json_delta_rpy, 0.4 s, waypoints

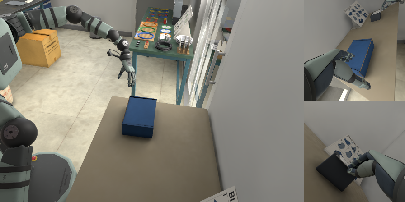R 492 -591 903, 74 -12 -66, 66 -10 75, 0, tips 13 31 105, 17 43 105, 3 45 106, -11 42 103. L 605 150 995, -26 -22 -94, -65 76 0, 81, tips 12 10 103, 18 -88 104, 3 -90 105, -11 -90 102. Base. Camera 607 -808 1628, 13 77 -62, 99 -10 9

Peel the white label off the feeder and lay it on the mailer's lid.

{"right": {"position": {"x": 2.1, "y": -0.5, "z": 18.2}, "rotation": {"roll": 0.3, "pitch": 0.1, "yaw": 0.0}, "thumb": {"thumb_x": 0.9, "thumb_y": 13.5, "thumb_z": -4.9}, "index": {"index_x": -0.1, "index_y": -5.0, "index_z": -2.0}, "middle": {"middle_x": 0.1, "middle_y": -3.5, "middle_z": -1.2}, "ring": {"ring_x": 1.0, "ring_y": -4.0, "ring_z": -2.0}}, "left": {"position": {"x": 0.5, "y": -0.5, "z": -0.1}, "thumb": {"thumb_x": 0.1, "thumb_y": -0.6, "thumb_z": 0.4}, "index": {"index_x": 0.1, "index_y": -0.3, "index_z": -0.4}, "middle": {"middle_x": 0.1, "middle_y": -0.2, "middle_z": 0.0}, "ring": {"ring_x": -0.2, "ring_y": -0.1, "ring_z": 0.1}}, "base": {"forward": 0.0, "left": -0.1, "turn_left": 0.0}}
